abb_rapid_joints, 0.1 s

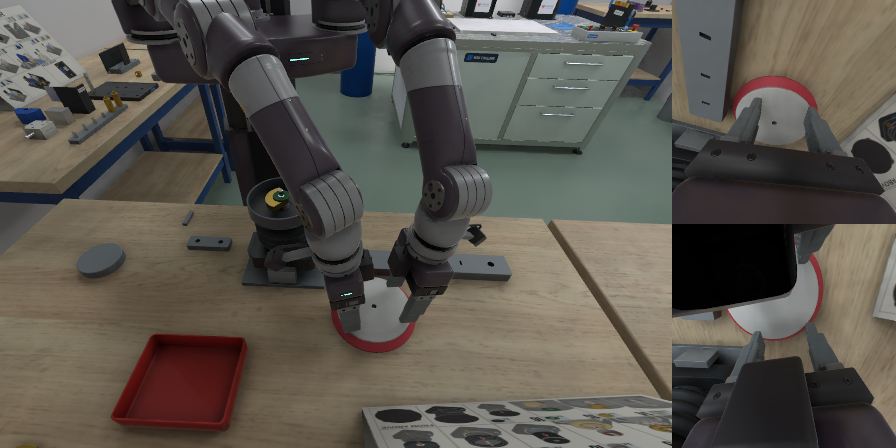R joints -21 93 1 31 9 51 -67, 587 39 48, 2 13 -99, 99 -12 0, 60. L joints -2 85 7 39 10 50 -101, 599 135 48, -2 -14 -99, 99 -12 0, 60. Torso joints 880. Base. Camera 851 -71 499, -69 23 -68, 30 95 2
T_ROB_R: MoveAbsJ [-20.8,93.0,1.2,30.9,8.7,51.3,-67.3], vmax, fine, tool0;
T_ROB_R: g_MoveTo 60.4;
T_ROB_L: MoveAbsJ [-2.5,85.4,7.0,39.2,10.5,49.5,-101.4], vmax, fine, tool0;
T_ROB_L: g_MoveTo 60.5;
Set_torso [880.0];
Set_base [0.0,0.0,0.0];

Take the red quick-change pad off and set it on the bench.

T_ROB_R: MoveAbsJ [-20.7,92.3,1.7,31.7,8.3,50.8,-67.0], vmax, fine, tool0;
T_ROB_R: g_MoveTo 65.4;
T_ROB_L: MoveAbsJ [-2.4,85.6,6.8,39.0,9.9,49.5,-101.3], vmax, fine, tool0;
T_ROB_L: g_MoveTo 65.5;
Set_base [-0.1,0.0,0.0];
